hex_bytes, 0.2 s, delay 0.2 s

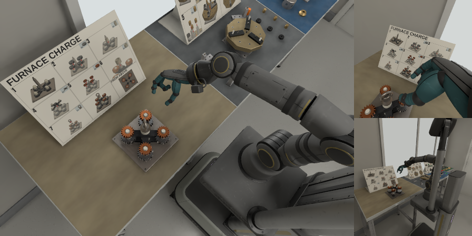R 19 646 354, -37 83 -42, -74 1 67, 26, tips 13 12 104, 12 66 105, 5 36 63. Base. Camera 912, 9 91 40, 99 -10 0

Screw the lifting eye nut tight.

done
